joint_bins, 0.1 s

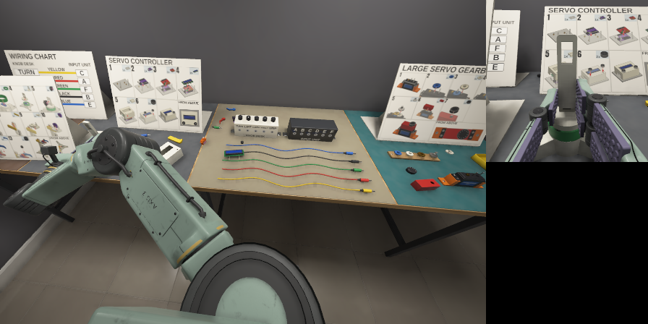R joints -46 103 -125 70 -146 104 118, 639 599 82, 100 0 0, 0 -100 0, 21. Torso joints 573. Base. Camera 232 7 481, 66 7 -74, 10 -99 0

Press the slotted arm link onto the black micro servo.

127 129 130 131 129 132 128 1 128 128 128 128
